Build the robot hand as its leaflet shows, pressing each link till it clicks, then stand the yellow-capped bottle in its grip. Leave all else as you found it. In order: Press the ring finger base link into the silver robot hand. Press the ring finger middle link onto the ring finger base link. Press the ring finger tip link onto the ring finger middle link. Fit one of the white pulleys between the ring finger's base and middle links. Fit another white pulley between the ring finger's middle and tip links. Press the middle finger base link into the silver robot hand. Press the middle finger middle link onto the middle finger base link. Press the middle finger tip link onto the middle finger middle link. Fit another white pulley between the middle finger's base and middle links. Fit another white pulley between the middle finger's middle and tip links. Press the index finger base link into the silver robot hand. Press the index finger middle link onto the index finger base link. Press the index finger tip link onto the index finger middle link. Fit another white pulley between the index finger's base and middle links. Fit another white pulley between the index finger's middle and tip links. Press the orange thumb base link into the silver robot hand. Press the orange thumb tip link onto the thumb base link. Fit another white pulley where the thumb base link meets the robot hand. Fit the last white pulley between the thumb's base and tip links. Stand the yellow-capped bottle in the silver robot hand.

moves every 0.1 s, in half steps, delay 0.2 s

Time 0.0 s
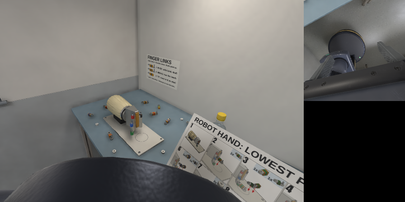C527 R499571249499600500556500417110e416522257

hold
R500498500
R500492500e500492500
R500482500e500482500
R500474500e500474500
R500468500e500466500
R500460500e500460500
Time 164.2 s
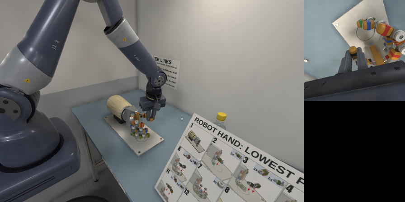C527 R500596392492598516410499455018e462469358

R500498500
R500494500
R499478498
R503462500502498499500
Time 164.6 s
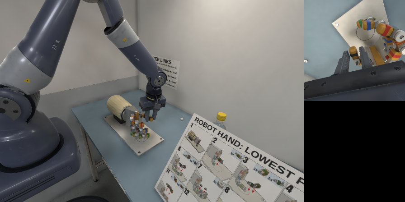C527 R500596392492598516410500455027e462469358

R522448516500486494500
R546446534499470490500
R570474553498452486500
R586506566497438484500
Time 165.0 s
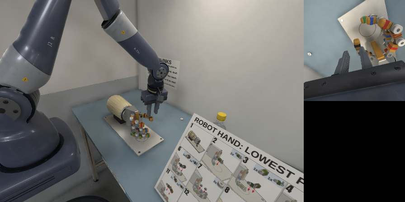C527 R505586396494599515416503445027e459467357

R590526570496428483500
R589532566496422480500
R586536566494420478500
R585540564493420480500
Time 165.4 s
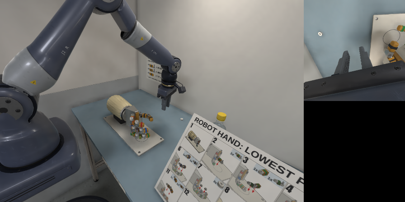C527 R527591413501599510464510407027e469480367

R583546563491424481500
R582552561490428482500
R570558553491440484500
R554558541492454488500
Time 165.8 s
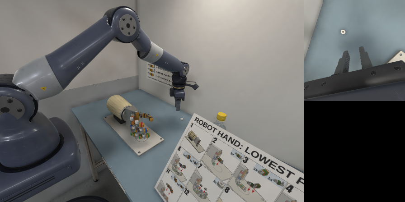C527 R545602427509599506520504402027e478501377

R534548524496470493500
R515536511499484496500
R505518503500494497500
hold
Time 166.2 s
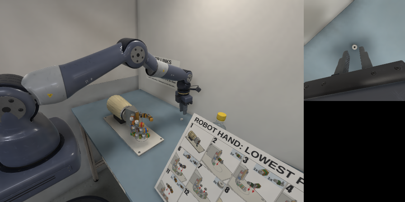C527 R551611432512599505538500408027e482518382

hold
hold
R497512497
R496528498
R496536498
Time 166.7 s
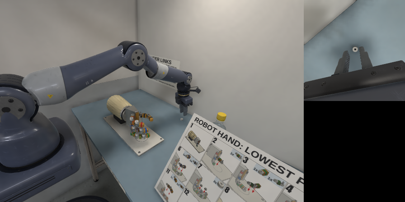C527 R551613432513599505539500408027e482519382

R497534500
R499526498
R499518498
R499510498
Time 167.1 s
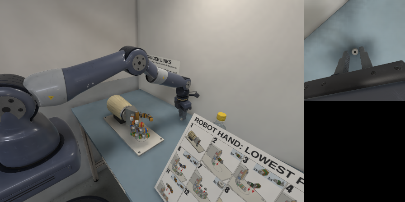C527 R550621432513599505539500408027e483524383

R499506498500500500473
hold
hold
hold
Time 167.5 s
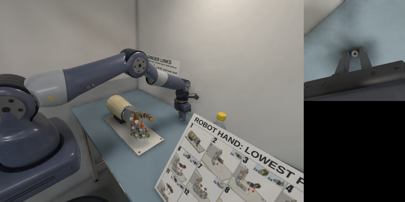C527 R550622432513599505539500408016e483525383

hold
R499488498
R499474498
R499458498
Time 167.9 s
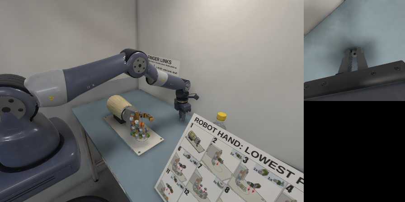C527 R550622432513599505539500408014e483525383

R499452498
R499468498
R500488497
hold
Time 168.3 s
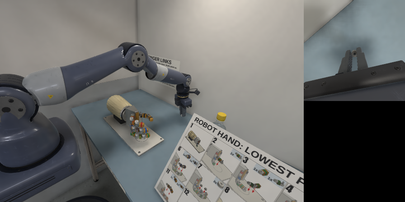C527 R550614432513599505539500408014e482519382

R499498498
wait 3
R497498497
hold
hold
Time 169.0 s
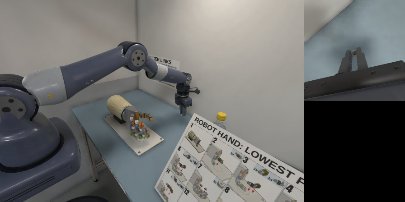C527 R550613432513599505539500408014e482519382

hold
R475484487
R448468474
R423450461
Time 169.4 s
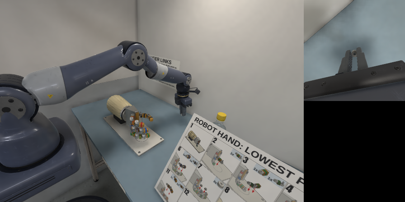C527 R547611430513599505539500408014e481515381

R408444452
R400438449
R397438446
R397440446
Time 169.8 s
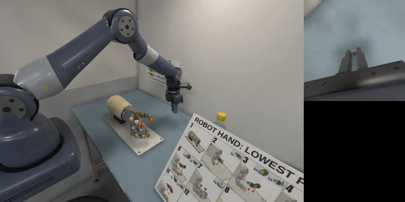C527 R530601421513599506539500408014e471489376

R399444447
R396446447
R395450446
R403464449
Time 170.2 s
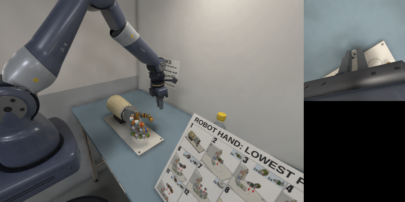C527 R508588409513599506539500408014e455469367

R417480456
R443500470
R468514485
R486514493
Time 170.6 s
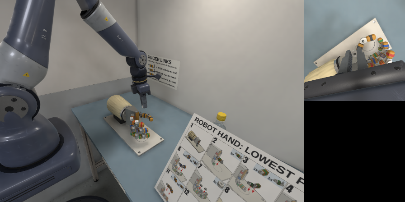C527 R490584400513599505539500408014e444460359

hold
hold
hold
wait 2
R502500499
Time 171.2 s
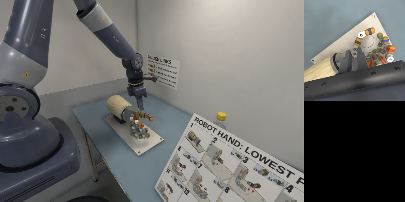C527 R488585399513599505539500408014e444460360

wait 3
R500502497
R502506499
R500510500
R500510500
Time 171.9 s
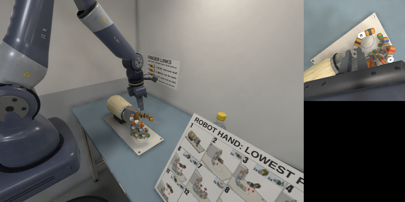C527 R489586399513599505539500408014e444460360

R499510498
R499510498
R499510498
R500510497
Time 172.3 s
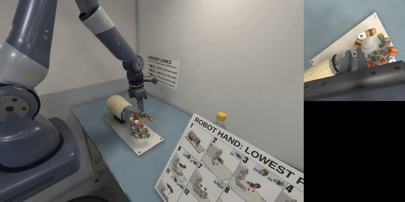C527 R489589399513599505539500408014e446462362

R500512497
R499510498
hold
hold
